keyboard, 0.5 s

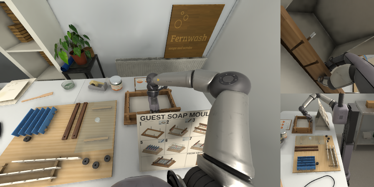R 82 498 285, -3 100 1, 9 1 -100, 9, tips 12 27 105, 21 48 105, 6 49 104, -9 36 47. Base. Head -6 49. Camera 564, 0 75 66, 100 0 0

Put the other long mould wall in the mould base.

> f8 s1 e1 j1 x9 thumb 1 0 0
